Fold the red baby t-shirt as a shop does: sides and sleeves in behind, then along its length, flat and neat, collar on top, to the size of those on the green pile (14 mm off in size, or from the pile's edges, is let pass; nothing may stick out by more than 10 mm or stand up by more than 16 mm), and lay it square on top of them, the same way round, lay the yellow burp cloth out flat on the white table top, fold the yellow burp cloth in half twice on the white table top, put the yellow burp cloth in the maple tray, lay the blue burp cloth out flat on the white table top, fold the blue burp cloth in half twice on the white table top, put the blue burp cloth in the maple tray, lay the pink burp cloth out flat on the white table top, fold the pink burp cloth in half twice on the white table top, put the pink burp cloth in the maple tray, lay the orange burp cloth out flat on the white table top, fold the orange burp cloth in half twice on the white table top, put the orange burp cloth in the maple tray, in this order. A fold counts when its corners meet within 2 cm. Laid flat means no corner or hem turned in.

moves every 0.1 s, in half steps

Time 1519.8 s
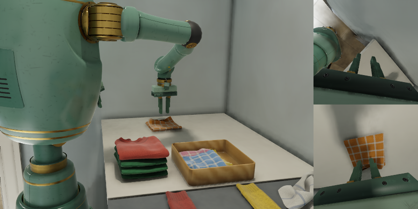C513 R509587572501600500405501467023e529497511 L428584581514595527569471566030e363566538

hold
hold
R500508500
R502516501e494504508
R500520503499500502500
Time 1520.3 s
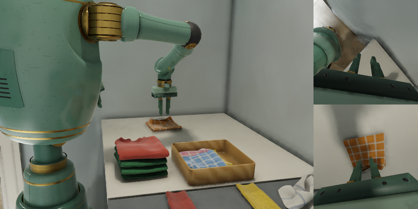C513 R509588572501600500405501467023e528497512 L428584581514595527569471566030e363566538

R499520502
R500522500
R502522501
R500524503
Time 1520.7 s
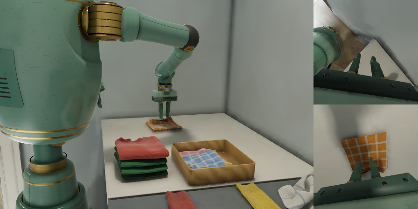C513 R510593573500600500405500467023e527501514 L428584581514595527569471566030e363566539

R499526504500502500500
R497524503
R497522503500500500511
R498514506
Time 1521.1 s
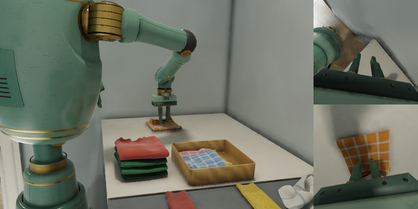C513 R509599574500600499405500468034e524505515 L428584581514595527569471566030e363566539

R498508509500500500512
R495502512
R494500513501500498512
R494502513
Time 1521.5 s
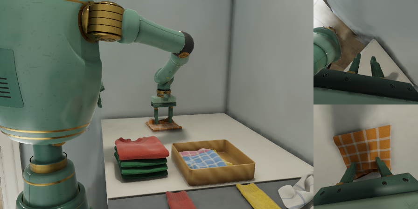C513 R508600576500600499405500468058e522506517 L428584581514595527569471566030e363566539

R497502513500500500511
R497502513
R495502512500500500510
R494502513
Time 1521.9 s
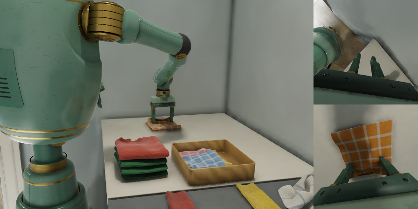C513 R508601579500600499405500468079e520507520 L428584581514595527569471566030e363566539

R494500513502500501508
R494500510
R495500509501500498505
R495502509
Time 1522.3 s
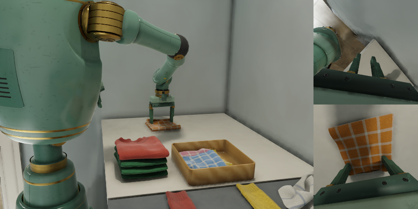C513 R506601582500600500405500468092e518508521 L428584581514595527569471566030e363566539

R497502510500500500500
R497500510
R496500507500500500506
R498500506
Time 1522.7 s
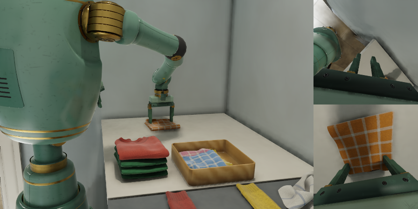C513 R506602584500600500405500468098e516509523 L428584581514595527569471566030e363566539

R496502505
hold
hold
hold
R500500500
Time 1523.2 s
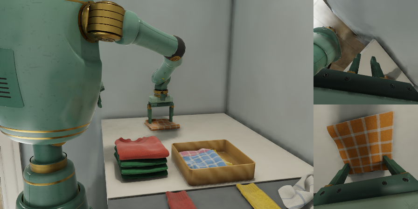C513 R505602584500600500405500468098e516510524 L428584581514595527569471566030e363566539

R502502501
R502504501
R502506501
hold
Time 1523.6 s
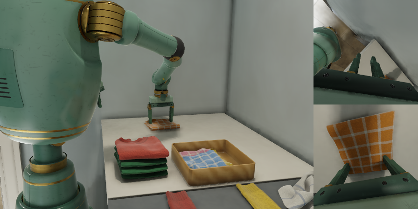C513 R506602585500600500405500468098e515510524 L428584580514595527569471566030e363566539

R500500500
hold
hold
hold
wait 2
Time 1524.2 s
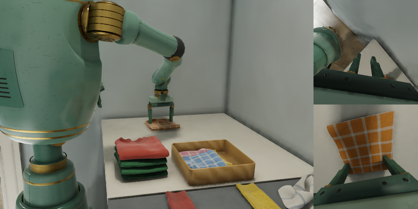C513 R506602585500600500405500468098e515510524 L428584581514595527569471566030e363566539

R498480499
R498460499501500498496
R498462499501494498500
R498476499502488501496
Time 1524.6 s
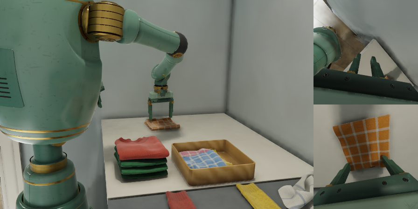C513 R505596585501600501406501466094e518506523 L428584581514595527569471566030e363566539

R500482500499482502500
R503484500499478502496
R501486498500476500500
R501486498500474500496
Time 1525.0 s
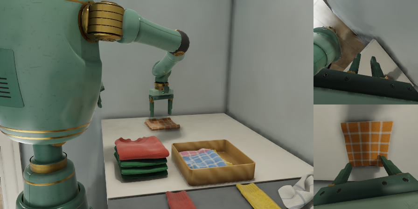C513 R506593585500600500413500452086e519504522 L428584581514595527569471566030e363566539

R501488498500472500500
R503490497500470500496
R503492497500470500500
R503492497500470500496
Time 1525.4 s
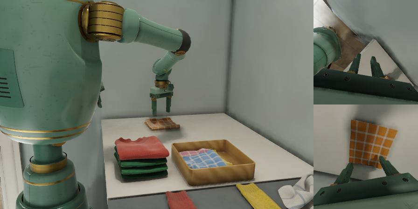C513 R506590584500600500426500433078e520504520 L428584581514595527569471566030e363566539

R503494497500468500500
R503494497500468500496
R503496500500468500500e500496500
R503498500500468500496
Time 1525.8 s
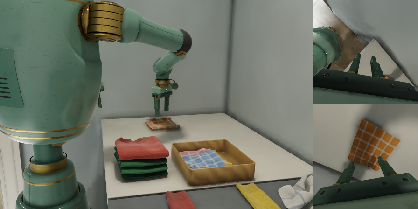C513 R507589584500600500442500418070e521504520 L428584581514595527569471566030e362565539

R503498500498466499500
R501498498498466499496
R500498500498468499500
R502500501498468499496
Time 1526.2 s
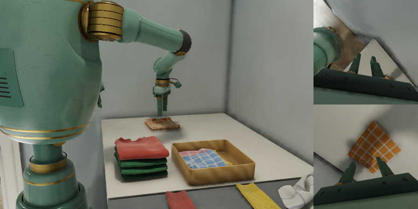C513 R508589584500600499468499405062e521505520 L428584581514595527569471566030e362565539

R502502501498468499500
R502502501500470500496
R502500501500470500500
R502500501498470499500
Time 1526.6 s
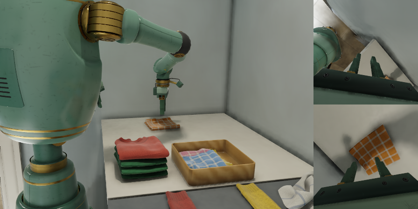C513 R508589584501600499492499400054e520506520 L428584581514595527569471566030e362565539

R500502500498472499500
R500502500498474499500
R502502501498476499500
R502504501498476499503
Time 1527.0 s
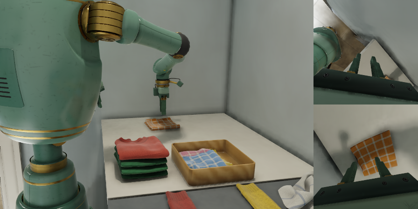C513 R508590585502600498513497401054e519507521 L428584581514595527569471566030e362565539

R502504501500478500500
R500504500499480502496
R500504500498482499500
R500502500500484500496
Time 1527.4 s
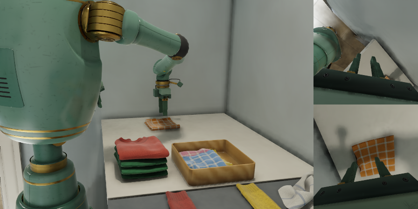C513 R509591585503600497528496404053e518508521 L428584581514595527569471566030e362565539

R500500500500492500500
R500500500500498500496
hold
hold
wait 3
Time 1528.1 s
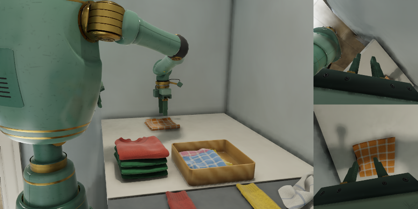C513 R509592585503600497532496405045e518509521 L428584581514595527569471566030e362565539

R500498500500500500503
hold
R498498499500500500496
hold
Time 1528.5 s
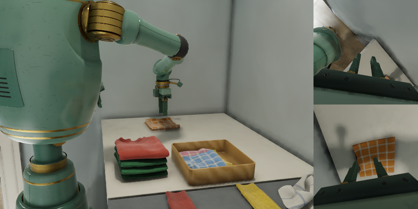C513 R508591585502600497532496405044e518509521 L428584581514595527569471566030e362565539

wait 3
R500500500
hold
R499502504
R497504510498502499500
R493508518498504499500
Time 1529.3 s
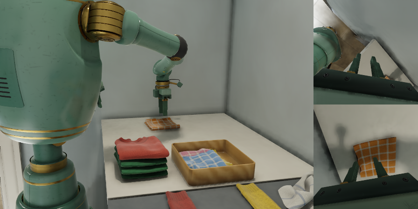C513 R508592586503600496532496405044e517509522 L428584581514595527569471566030e362565539

R493512520498506499500
R493514520498506499500
R494512519497504497500
R497508513
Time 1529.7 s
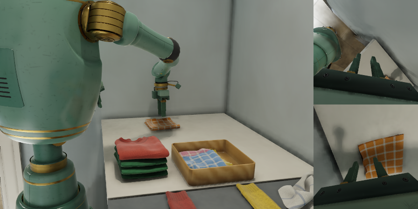C513 R507595591503600494528493404044e510512528 L428584581514595527569471566030e362565539

R498502506
hold
hold
hold
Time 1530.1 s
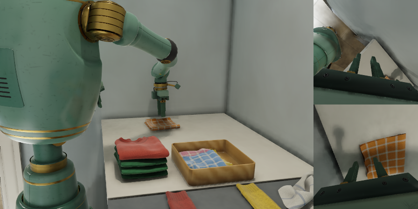C513 R507595592504600494528493404044e509512528 L428584581514595527569471566030e362565539

R498508499
R500522497
R501532496
R501532496502502501500
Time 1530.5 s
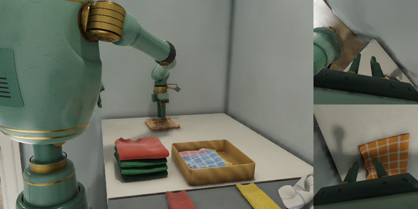C513 R507600591504600494528493404044e507515529 L428584581514595527569471566030e362565539

R501526496
R501514498501500498500
R500508500
hold
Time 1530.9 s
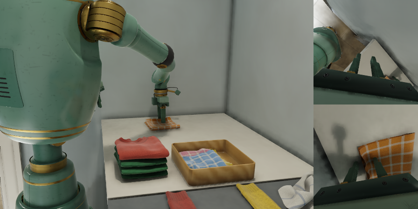C513 R507603591504600495527494404044e505517529 L428584580514595527569471566030e362565539

R500506497
hold
R500504497500500500496
R501504496
